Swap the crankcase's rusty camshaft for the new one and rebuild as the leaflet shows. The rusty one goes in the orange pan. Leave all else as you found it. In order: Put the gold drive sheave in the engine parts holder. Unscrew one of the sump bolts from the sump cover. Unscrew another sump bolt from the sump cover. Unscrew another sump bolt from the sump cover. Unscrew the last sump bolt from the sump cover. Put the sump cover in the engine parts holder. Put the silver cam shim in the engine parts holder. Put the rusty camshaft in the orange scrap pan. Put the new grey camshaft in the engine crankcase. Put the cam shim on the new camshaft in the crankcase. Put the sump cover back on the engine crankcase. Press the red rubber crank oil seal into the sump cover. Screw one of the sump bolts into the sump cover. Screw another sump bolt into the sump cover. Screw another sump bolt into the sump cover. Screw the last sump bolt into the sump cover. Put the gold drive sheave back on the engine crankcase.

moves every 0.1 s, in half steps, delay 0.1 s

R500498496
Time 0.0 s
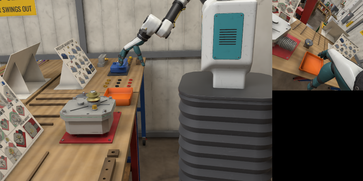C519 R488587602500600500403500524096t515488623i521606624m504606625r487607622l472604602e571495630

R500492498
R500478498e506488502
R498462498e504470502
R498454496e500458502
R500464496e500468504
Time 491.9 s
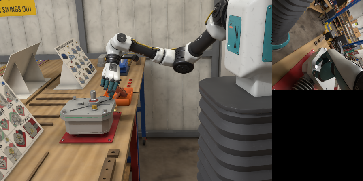C519 R465608545472596495516500401010t515529624i516565626m507543574r490540566l479540559e548577568

hold
hold
Rt500502500i500497500
R499498498502502499500t499505500i500494500
R501498497502504499500i500494500
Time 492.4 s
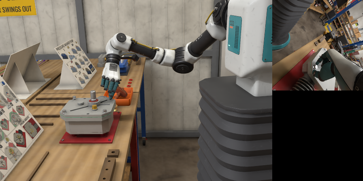C519 R465608545472596495516500401009t515530624i516563626m507543574r490540566l479540559e548577567

R501496497500504500500t500504500i501494500
R502496499501504502500t500504500i500499499
R502496499501504502500t500504500
R502498499500508500500t500505500
R501498497498514501500t501504498i502490498
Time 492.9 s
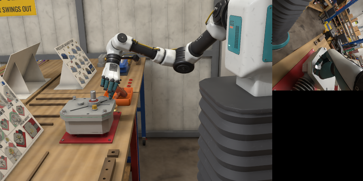C519 R465608545472596497512500401001t515536625i515561626m507543574r490540566l479540559e549577568

R503498496500538504500t502510496i503484495m500500497r500500497l500500498
R502498495502562504500t502515494i503479493
R502496495501586502500m500500497r500500497l500500497
R501496493500598500500m500500497r500500497
R499496494496606497500i503482493m500500497l501501498
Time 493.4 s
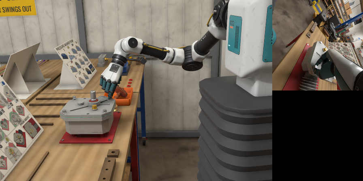C519 R465608545474596513460501409000t515536624i516559626m507543570r490540562l479540556e561578573

R496496495492612493500m500500497r500500497l501501498
R495496498486616489500m500500497r500500497l500501498
R496496500479620488500
R496496502473622491500m500500497r499501497l500500498
R499496503469622495500
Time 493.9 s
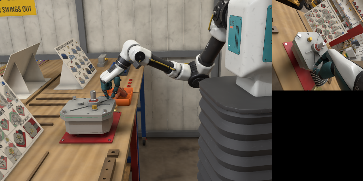C519 R465608545495599515404499471000t515536624i516558626m507544567r491540559l479541553e562591557

R502496504466622503500t502516494m500500497l500501498
R504496503465620510500
R505496502470620517500m500501498r500502499
R507498501475620521500
R507498497482618522500
